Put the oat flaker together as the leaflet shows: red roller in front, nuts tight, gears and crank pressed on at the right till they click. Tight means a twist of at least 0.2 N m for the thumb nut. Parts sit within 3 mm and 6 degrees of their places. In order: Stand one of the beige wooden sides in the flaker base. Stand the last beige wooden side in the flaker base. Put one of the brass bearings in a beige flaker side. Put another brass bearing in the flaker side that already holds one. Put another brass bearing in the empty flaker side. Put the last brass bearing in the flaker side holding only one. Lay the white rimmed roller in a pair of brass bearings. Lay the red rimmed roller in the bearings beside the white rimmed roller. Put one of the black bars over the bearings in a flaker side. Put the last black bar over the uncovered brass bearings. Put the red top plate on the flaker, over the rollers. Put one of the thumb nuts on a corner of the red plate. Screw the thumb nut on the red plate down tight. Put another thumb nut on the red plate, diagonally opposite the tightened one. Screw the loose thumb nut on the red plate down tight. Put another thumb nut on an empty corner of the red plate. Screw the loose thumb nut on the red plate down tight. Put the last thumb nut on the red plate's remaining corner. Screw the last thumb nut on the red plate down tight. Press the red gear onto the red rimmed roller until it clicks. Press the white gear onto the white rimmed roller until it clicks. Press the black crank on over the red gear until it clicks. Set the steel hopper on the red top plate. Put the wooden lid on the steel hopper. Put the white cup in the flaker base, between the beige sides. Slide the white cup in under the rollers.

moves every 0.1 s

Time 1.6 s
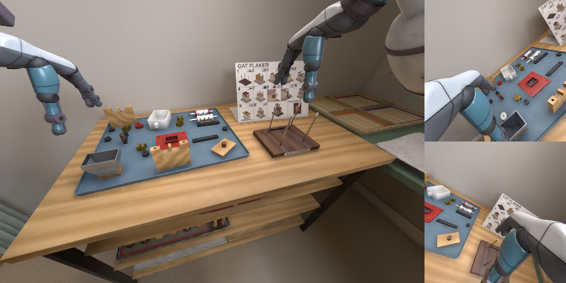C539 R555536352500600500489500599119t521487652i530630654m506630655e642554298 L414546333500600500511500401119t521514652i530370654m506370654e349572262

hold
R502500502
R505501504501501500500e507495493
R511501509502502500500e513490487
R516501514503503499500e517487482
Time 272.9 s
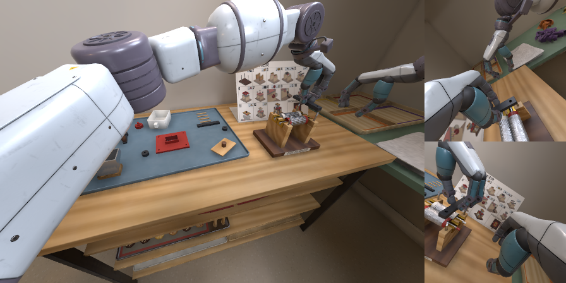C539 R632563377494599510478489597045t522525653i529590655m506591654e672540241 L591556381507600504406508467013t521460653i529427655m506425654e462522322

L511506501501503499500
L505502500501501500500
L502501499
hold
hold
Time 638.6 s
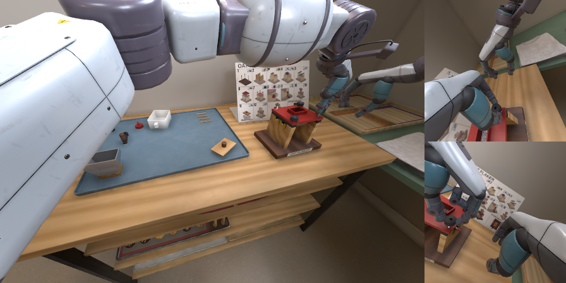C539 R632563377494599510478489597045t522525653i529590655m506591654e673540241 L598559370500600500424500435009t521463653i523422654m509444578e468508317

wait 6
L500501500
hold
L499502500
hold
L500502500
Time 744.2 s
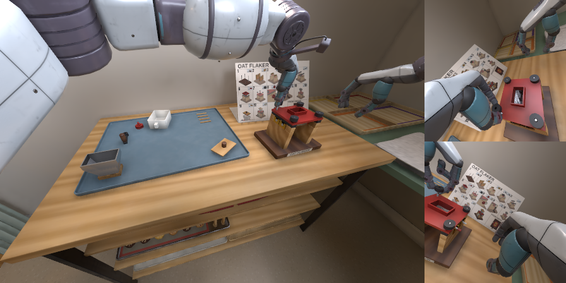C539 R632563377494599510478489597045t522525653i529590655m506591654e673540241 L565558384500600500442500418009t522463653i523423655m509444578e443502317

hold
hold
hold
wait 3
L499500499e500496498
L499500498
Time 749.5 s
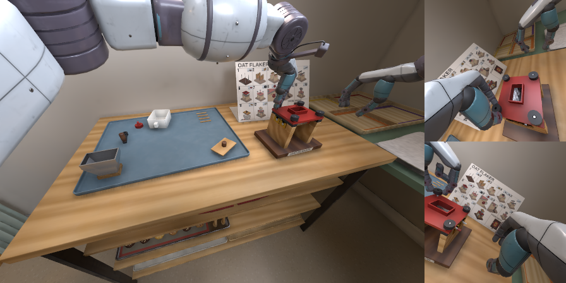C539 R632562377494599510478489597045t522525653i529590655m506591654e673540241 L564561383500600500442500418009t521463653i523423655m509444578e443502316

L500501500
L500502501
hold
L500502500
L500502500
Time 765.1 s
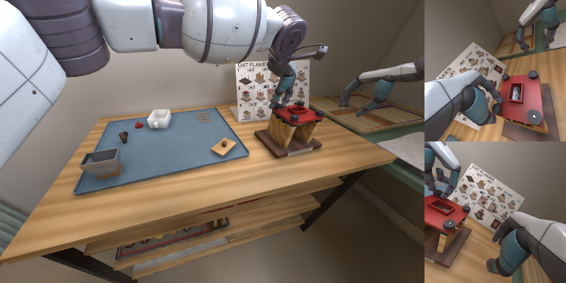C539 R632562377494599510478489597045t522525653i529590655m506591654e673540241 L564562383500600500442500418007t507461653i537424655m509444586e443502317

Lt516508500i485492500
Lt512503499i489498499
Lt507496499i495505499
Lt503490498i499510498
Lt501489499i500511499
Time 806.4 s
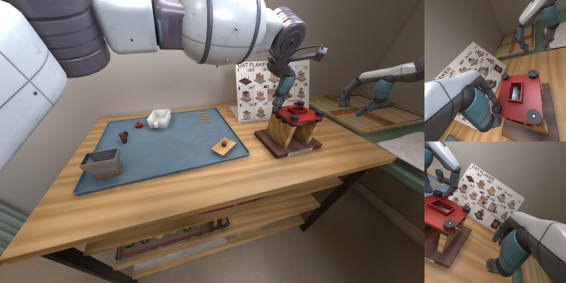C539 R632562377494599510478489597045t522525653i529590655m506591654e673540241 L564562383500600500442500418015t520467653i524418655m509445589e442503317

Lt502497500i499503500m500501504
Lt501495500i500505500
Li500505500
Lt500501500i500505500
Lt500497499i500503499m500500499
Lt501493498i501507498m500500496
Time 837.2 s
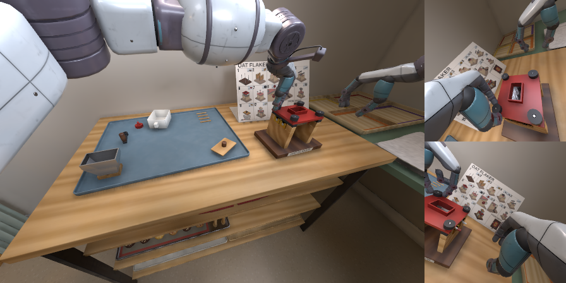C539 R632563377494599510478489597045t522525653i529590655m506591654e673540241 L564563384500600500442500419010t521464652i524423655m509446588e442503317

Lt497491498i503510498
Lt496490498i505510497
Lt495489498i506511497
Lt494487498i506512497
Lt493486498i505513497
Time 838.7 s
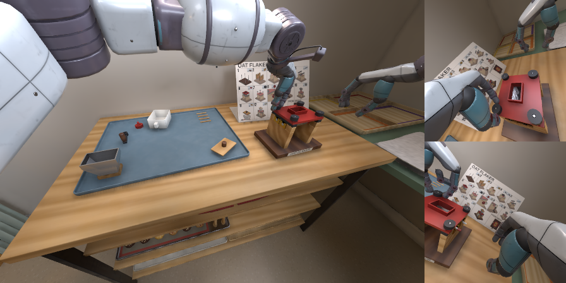C539 R632563377494599510478489597045t522525653i529590655m506591654e673540241 L564563384500600500442500419014t517467653i527419655m509445588e442503317

Lt507497499i494504499
Lt503491498i498510498
Lt501489498i500511498
Lt499491498i502510498
Lt498492498
Lt497491499i503509498
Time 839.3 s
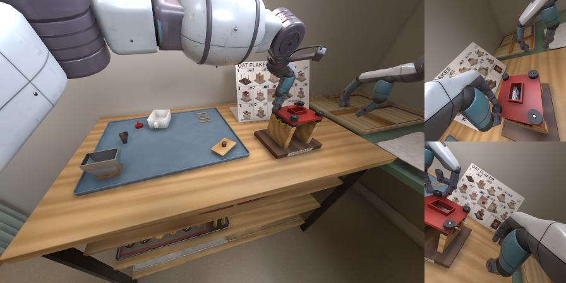C539 R632563377494599510478489597045t522525653i529590655m506591654e673540241 L564563384500600500442500419009t520464652i524423655m509445588e442503317

Lt496490499i504510498
Lt495489498i505510497
L500500500t494489498i506511497
Lt493488498i505512497
Lt494487498i503513497
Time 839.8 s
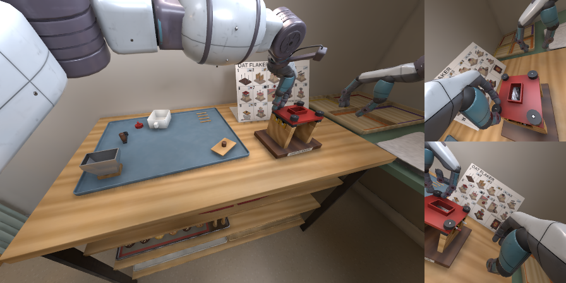C539 R632563377494599510478489597045t522525653i529590655m506591654e673540241 L565562383500600500442500419006t516462654i533427655m509445588e442503317

hold
Lt492497499i503500500
Lt491500498i505497500
Lt492501498i503496500
Lt500504499i498495500
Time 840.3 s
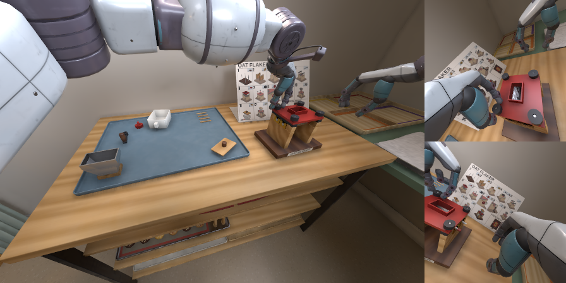C539 R632563377494599510478489597045t522525653i529590655m506591654e673540241 L564563384500600500442500419006t506462652i538425655m509445588e442503317

Lt508506500i492494500
Lt513506500i488494500
Lt512503500i489497500
Lt508499500i493502500
Lt504493499i498507499
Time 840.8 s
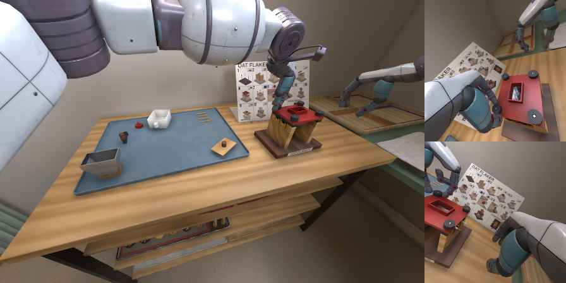C539 R632563377494599510478489597045t522525653i529590655m506591654e673540241 L564563384500600500442500419013t521467652i524421655m509446588e442503317

L500499500t502489498i500511498
Lt499490498i501510498
hold
Lt498492499i502509498
Li503509498
Lt497491498
Li503509497
Lt496491498i503510497
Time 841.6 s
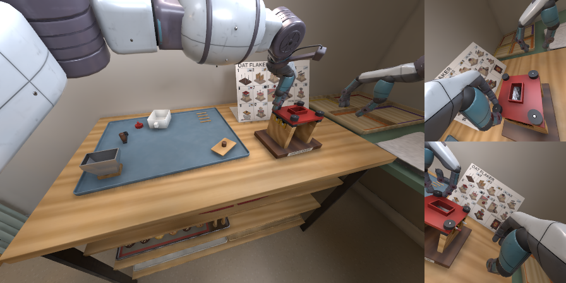C539 R632563377494599510478489597045t522525653i529590655m506591654e673540241 L564562384500600500442500419009t520464653i526423655m509445588e442503317

Lt496490498i503510497
hold
Lt495499500i502501500
Lt494502500i502498500
Lt495504499i503497499
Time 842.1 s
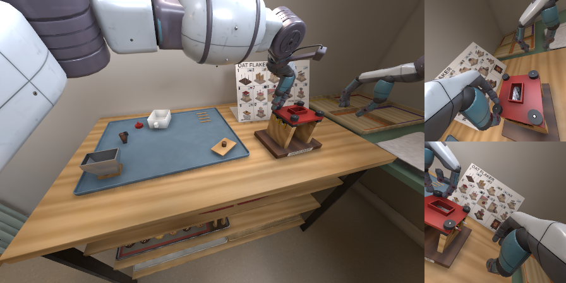C539 R632563377494599510478489597045t522525653i529590655m506591654e673540241 L564562384500600500442500419011t514465653i530422655m509445588e442503317

Lt499503499i501497499
Lt503503500i497497500
Lt506502500i494498500
Lt507502500i494499500
Lt505499500i496502500
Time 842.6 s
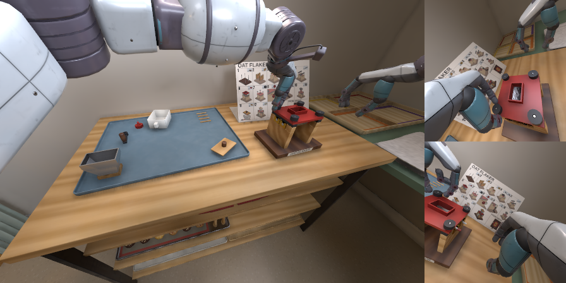C539 R632563377494599510478489597045t522525653i529590655m506591654e673540241 L564562384500600500442500419016t520469653i525419655m509445588e442503317

Lt502494499i498506499
Lt501489499i500510499
Lt501489498i501511498
Lt499491498
hold
Li502509498
Lt498492498
Li503509498
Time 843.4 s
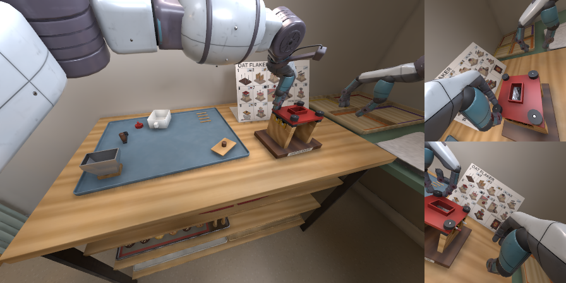C539 R632563377494599510478489597045t522525653i529590655m506591654e673540241 L564562384500600500442500419009t521464652i525423655m509445588e442503317

hold
Lt498491498
Lt497491498i502509497
hold
Lt498495499i501505498
Lt497501500i501499500
Lt496505500i502496500
Lt497504500i501496500
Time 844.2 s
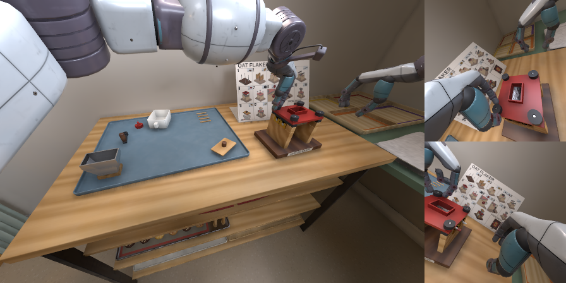C539 R632563377494599510478489597045t522525653i529590655m506591654e673540241 L564562384500600500442500419013t517466653i528421655m509445588e442503317

Lt500504500i499497500
Lt503502500i497499500
Lt504501500i496499500
Lt499500500i501500500
Lt500499500i500499500m500500503
Lt502499500i498498500m500500505
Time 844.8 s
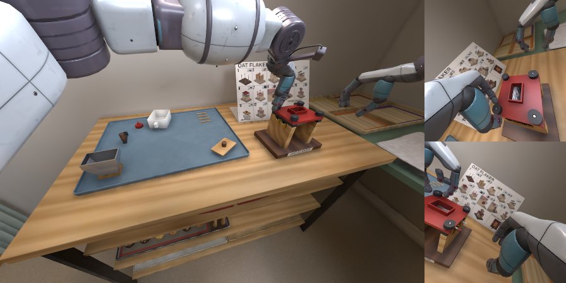C539 R632563377494599510478489597045t522525653i529590655m506591654e673540241 L564562384500600500442500419016t518469653i526418655m509446588e442503317

hold
L500501500t502501500i497497500
hold
L500501500t500497500i500504500
Lt500496500
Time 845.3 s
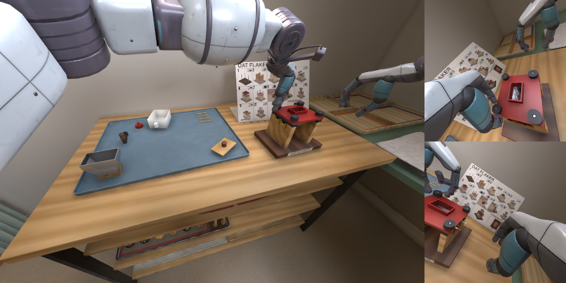C539 R632563377494599510478489597045t522525653i529590655m506591654e673540241 L564563384500600500442500419018t521468653i523416655m509446593e442503317

Lt500496500i501506500
Lt500496500i501506500
Li501505500
Lt500501500i500501500
Lt501491498i501510497m500500499
Lt502480494i503521492m500501496
Lt503472491i505528489
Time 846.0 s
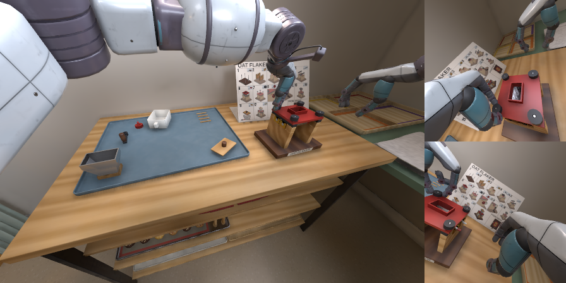C539 R632563377494599510478489597045t522525653i529590655m506591654e673540241 L564563384500600500442500419009t522464653i524424655m509446591e442503317

Lm500500496
Lt503472490i505527489m500500496
Lm500500496
Lm500500496
hold
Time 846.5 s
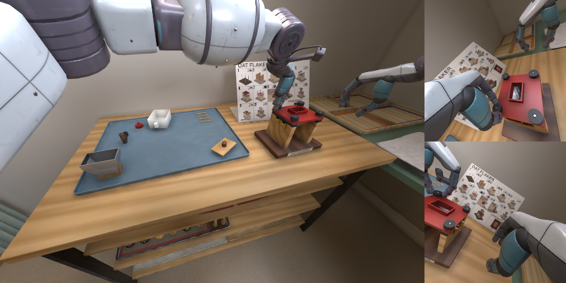C539 R632563377494599510478489597045t522525653i529590655m506591654e673540241 L564563384500600500442500419007t522462653i527424655m509446585e442503317

Lt502473491i502528489m500500496
hold
Lm500500497
L500500500t504473491m500499498
hold
L500500500500502500500
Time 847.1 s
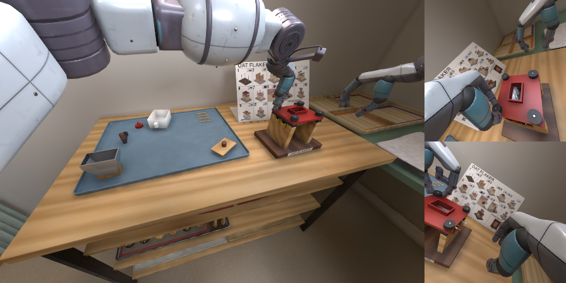C539 R632563377494599510478489597045t522525653i529590655m506591654e673540241 L564563384500600500442500419008t521463653i524424655m509445580e442503317

L500500500500504500500
L500500500500505500500
L500500500500505500500
L500500499500505500500
L501500499500505500500
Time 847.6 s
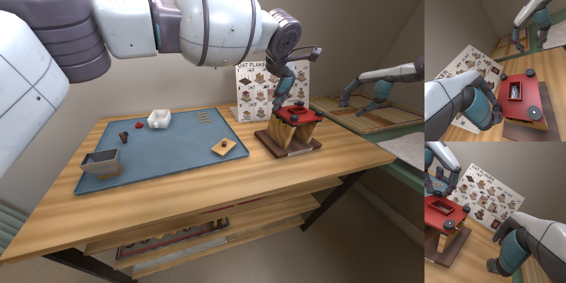C539 R632563377494599510478489597045t522525653i529590655m506591654e673540241 L564563384500600500435500424008t523463653i524424655m509445580e441506318

L501500499500505500500
L501500499500505500500
L501501499500505500500
L501501499499505500500
L501500499499505500500t500473491m500499499
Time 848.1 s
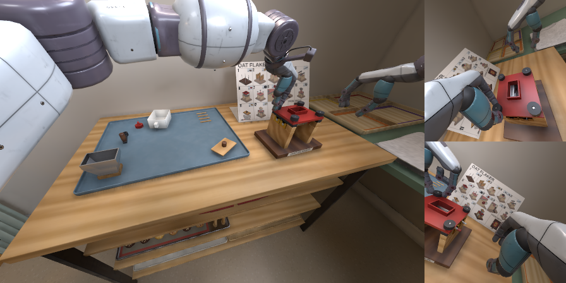C539 R632563377494599510478489597045t522525653i529590655m506591654e673540241 L564563384500600500429500429008t524462653i524424655m509445580e440508319

L501500499500505500500
hold
hold
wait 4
Lt498473490
hold
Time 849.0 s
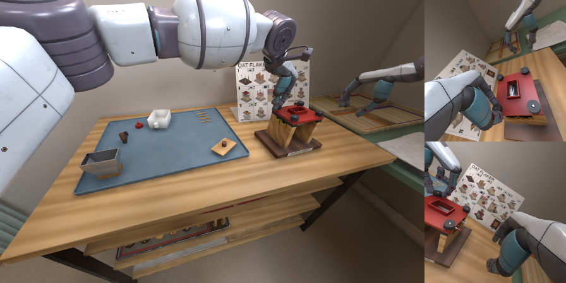C539 R632563377494599510478489597045t522525653i529590655m506591654e673540241 L564563384500600500427500432008t524462653i524424655m509444579e440509319

hold
L501501499500503500500
L501501499500505500500
L501500499499505500500e500503501
L501500499499505500500
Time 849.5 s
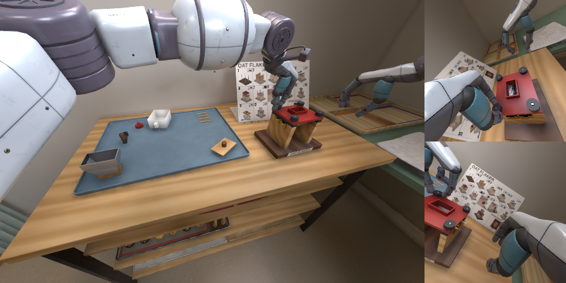C539 R632563377494599510478489597045t522525653i529590655m506591654e673540241 L564563384500600500424500435008t524462653i524423655m509444579e440511319

L501501499500506500500
L501501499500505500500
hold
L501501499500502500500
hold
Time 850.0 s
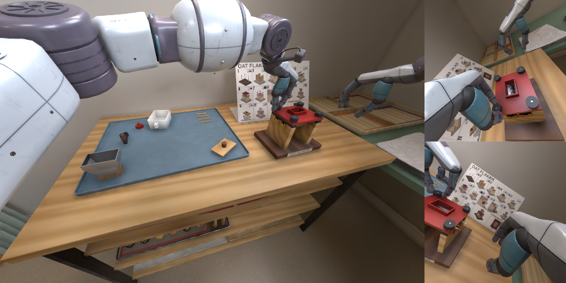C539 R632563377494599510478489597045t522525653i529590655m506591654e673540241 L564564384500600501420501440008t524462653i524423655m509444579e439513320

Lt497474490i505529488
hold
hold
L501500499499503500500
L501500499499505500500
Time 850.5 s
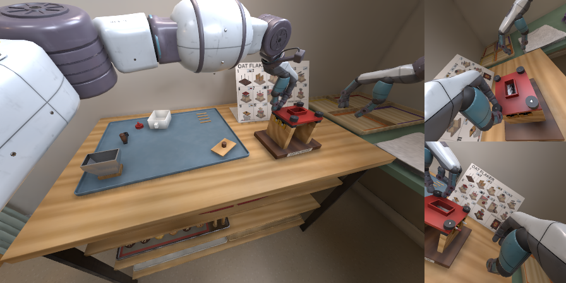C539 R632563377494599510478489597045t522525653i529590655m506591654e673540241 L564564384500600500419501441008t523462652i524424655m509444579e439513320

L501501499500505500500
L501500498500505500500
L501500498500506501500
L501501499500506501500
hold
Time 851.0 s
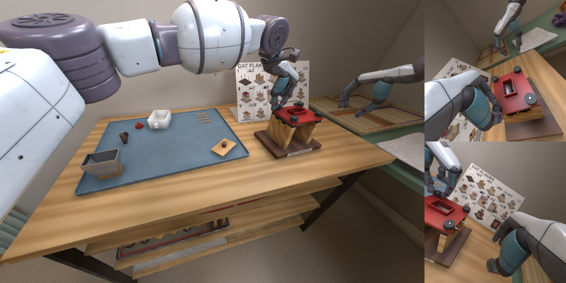C539 R632563377494599510478489597045t522525653i529590655m506591654e673540241 L564564384500600501415500448009t523463652i524424655m509444579e440516321

hold
L501500499499501500500
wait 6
Lt496474491
Lt498485496i503517495
Lt500499500i500502500
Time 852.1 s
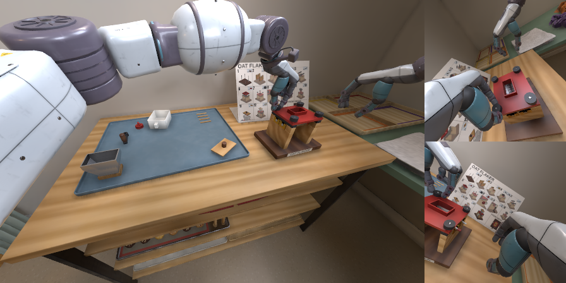C539 R632563377494599510478489597045t522525653i529590655m506591654e673540241 L565564384500600500414500449009t523463653i524424655m509444579e440516321

Lt500501500i500499500
hold
L500501499t500500499i500500499
Lt500500499i500499500
Lt500504500i499495500m500500501
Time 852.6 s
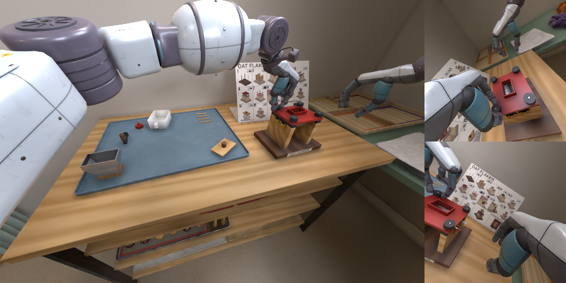C539 R632563377494599510478489597045t522525653i529590655m506591654e673540241 L565564383500600500414500449013t523465652i523421655m509444579e440517321

Lt499506501i499493500m500501506
Lt499504501m500500507
Lm500500507
Lm499500507
Li500499500m499501506
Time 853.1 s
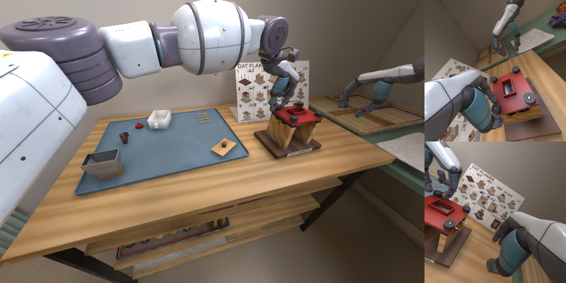C539 R632563377494599510478489597045t522525653i529590655m506591654e673540241 L565564384500600500414500449020t522470653i523414655m509445589e440517321

Lm500501505
hold
Lm500500502
hold
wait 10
L500499500
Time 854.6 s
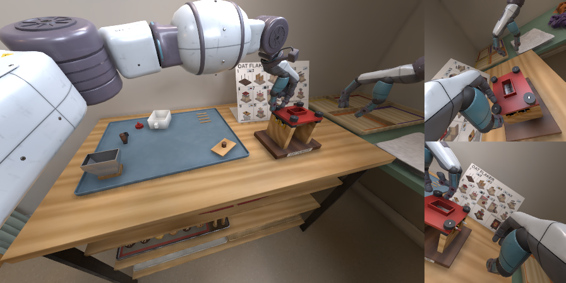C539 R632563377494599510478489597045t522525653i529590655m506591654e673540241 L565564384500600500414500449020t522470653i523414655m509446593e440517321

L500497500
L500493500
L499490499
L499487499e501491498
L499485500
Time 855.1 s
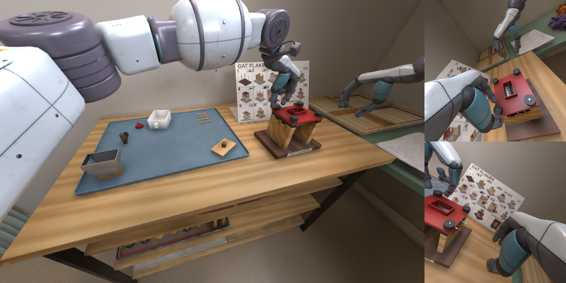C539 R632563377494599510478489597045t522525653i529590655m506591654e673540241 L564559383500600500414500449020t522470653i523414655m508446593e440514320

L500485500
L500487499
L500491499
L500494500
hold
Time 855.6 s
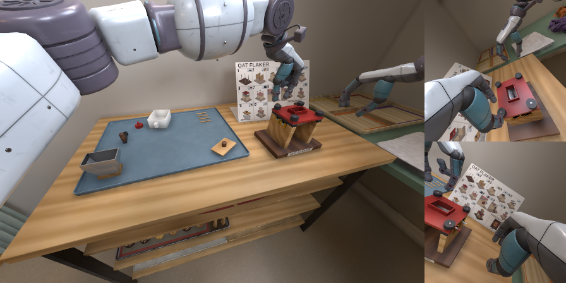C539 R632563377494599510478489597045t522525653i529590655m506591654e673540241 L564553383500600500414500449020t522470653i523414655m508446593e441511319

hold
hold
Rt500499501i500502501
Rt499491502i501512502m500506501
Rt499478502i502521502m501519502
Rt500472500i504531499m502531501
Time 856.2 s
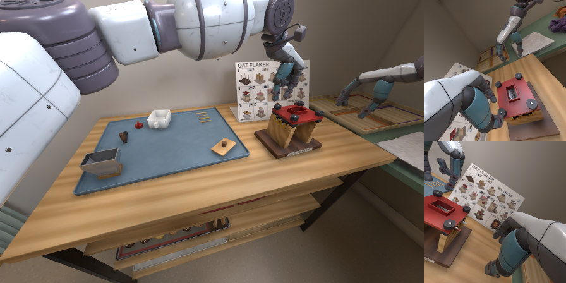C539 R632563377494599510478489597075t521510655i531607657m506603656e673540241 L564553383500600500414500449020t522470653i523414655m508446593e441511319

Rt501472497i503527497m503532499
Rt501481497i502517497
hold
hold
hold
L494499499500499500500
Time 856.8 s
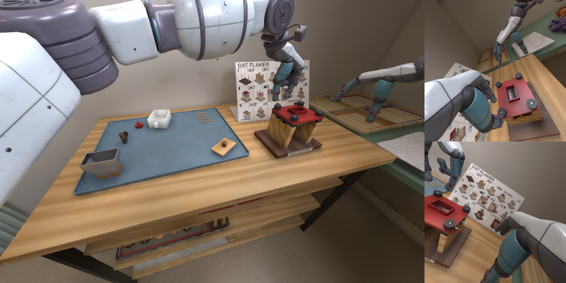C539 R632563377494599510478489597119t522486652i533630654m509630655e673540241 L564553383500600500414500449020t522470653i523414655m508446593e441511319

L487497498500498500500
L477495496500496500500e477491495
R499499500 L468494494500494500500
R497494499 L458494492500492500500e458488489
R493488499499500499500 L451497492500492500500
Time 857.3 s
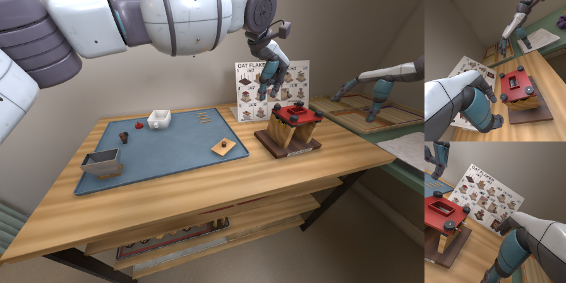C539 R631562377494599510478489597119t522486652i533630654m509630655e672540241 L548551380500600501420500441020t522470653i523414655m508446593e426508316

R486479499498499499500 L448496492500491500500e452490484
R479474499497498498500t500501500i500499500m500499500 L448496492499491500500
R471473498497498498500 L448497492499492500500e456493481
R463477497496498498500t499503501i500499500 L448499493499492500500
R458484497497498498500i500501500m500498500 L448499493499492500500e458497479
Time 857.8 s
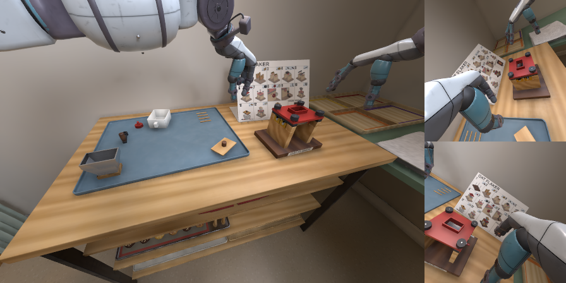C539 R617549375497600505475495597118t522488652i533624656m509629655e670537250 L521549375501600501430501429020t522470653i523414655m508446593e402503306

R455490497498498498500t500504501 L449497493499493501500
R451494497498497499500i501501499m500499500 L449498492499493501500e461498477
R448496499498497499500t500506501i501500500m500498500 L449499491499493501500
R448496503498497499500t500501500i500501500 L450500492500492500500e463500474
R449497504498498499500t500503500i500498500m500495500 L452503492500492500500
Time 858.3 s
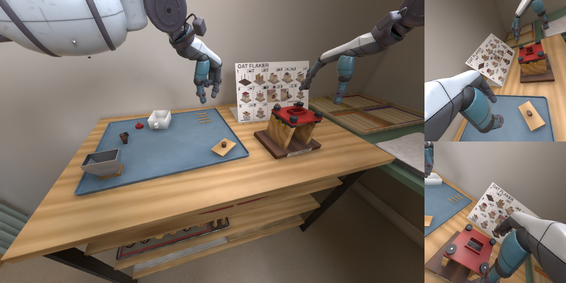C539 R591547375499600501470498595112t522494653i534627655m509626654e666533263 L494550371501600501441501420020t522470653i523414655m508446593e380504294

R449497503498498499500t500502500i500496500m500495500e485489530 L450503493499493501500
R449500501499498500500t500504500i500496499m500495500 L448503494499493501500e466506471
R450500501500498500500t500503500i500498498m500495500 L447503493500492500500
R450500502500498500500t500503500i500506498m500498500 L448501492500492500500e469505469
R450501502500498500500t500510501i500502500m500494500 L449500491499492501500
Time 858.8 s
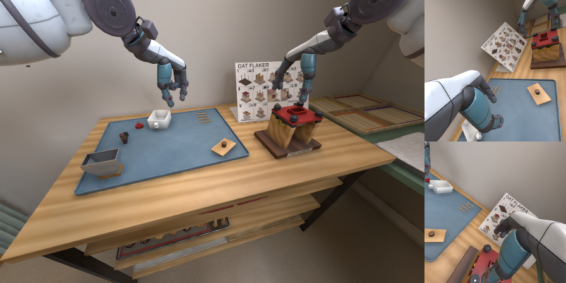C539 R564546376500600500467500594102t522499654i534623655m509619654e657528278 L467551367501600501452501412020t522470653i523414655m508446593e362508278

R451502502t500501500i500498500m500497500 L450498491499493501500
R451503502500499500500t500503500i500491500m500495500e479491528 L449499491499493500500e474508467
R450502503500498500500i500491499m500495500 L448499492500492500500
R449501503t500502499i500498499 L447499492500492501500e477516470
R449502504500498501500t500502499i500497499m500495500 L447500493500493501500
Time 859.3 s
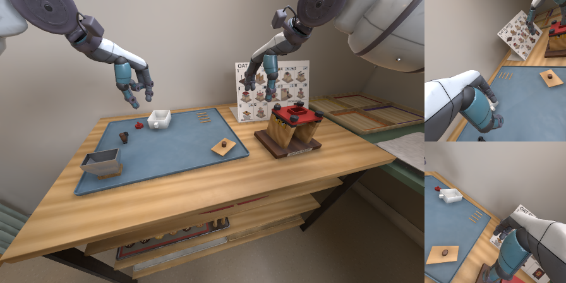C539 R538547377501600500465500594089t522504653i533614654m509612654e645523294 L439550362500600501465501406020t522470653i523414655m508446593e349513261

R449503506t499503500i500495500e470490529 L447502493499493500500
R450504508500498500500i500497500m500499500 L448501493499492500500
R450503508t500509501i500495501m500496500 L449500493500492501500
R450503508501499500500t500503500i500497500m500497500e465494528 L449499493500492501500
R450505509501498501500t500502500i500495500m500495500 L449500492500493500500
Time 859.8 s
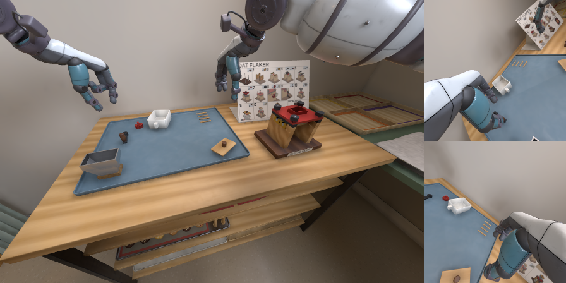C539 R511549381501600500462500593076t522510654i533607655m509607654e627519309 L412550358500600500478500402020t522470653i523414655m508446593e339521244

R453505509t500501499i500496500e465494523 L451500492500493500500
R470504506t500499500i500499500m500499500 L469501494
Rt500506500i500497500m500497500 L489500498
Rt500501500i500499500m500499500
Rt500504500i500498500m500498500
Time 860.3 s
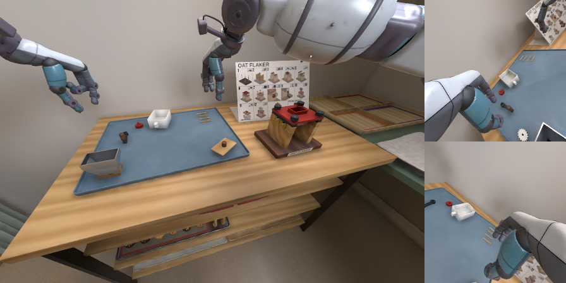C539 R501550383500600500461500592070t522513653i533603655m509603654e617516316 L401550356501600500483501401020t522470653i523414655m508446593e336524236

Rt500499500i500501500m500501500
hold
R497500500t500499500 L498501500
R498500500 L499501500
hold
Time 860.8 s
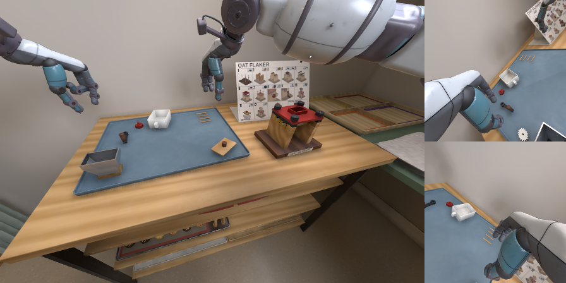C539 R500550383500600500461500592071t522512654i533604655m509604654e617517316 L401550356500600500483500401020t522470653i523414655m508446593e336524237

L500500500
hold
hold
R479502503500499500500t500502500i500498500m500498500 L477500497500496500500
R458504506t500503500 L455500494500493500500e493506477
R447505506500499499500t500501500i500499500m500499500 L443502493500492500500
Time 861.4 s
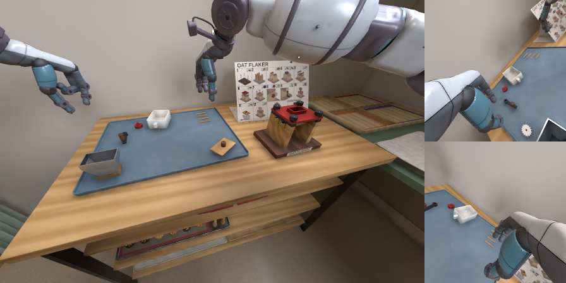C539 R492551384499600500460500592069t522513654i533603655m509603655e609517320 L391550355500600500488500401020t522470653i523414655m508446593e334526232

R448503506500498499500t500503500i500496500m500496500e458493518 L445503494500492500500
R452504507t500504500i500495500m500495500 L450500495500492500500
R455504509501499501500m500495500 L452496495500493501500
R455504510501499501500t500504500i500496500m500496500 L451498494500493501500e497504483
R455504511501498500500t500501500i500499500m500499500e459498511 L449502493500492500500
